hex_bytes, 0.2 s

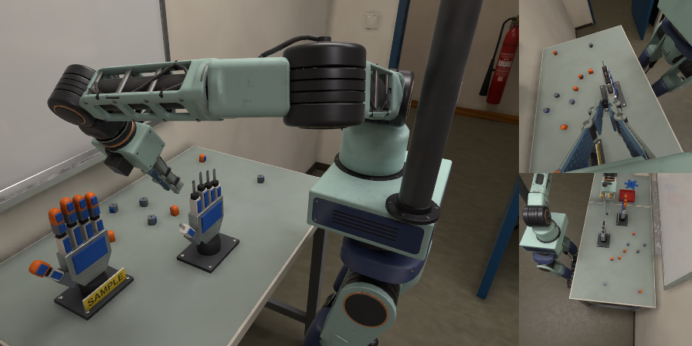R -178 406 693, 28 81 51, 88 0 -48, 13. Base. Camera 644, 0 48 88, 100 -1 0

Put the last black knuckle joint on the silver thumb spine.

62888C8FD800800800FF2800800800
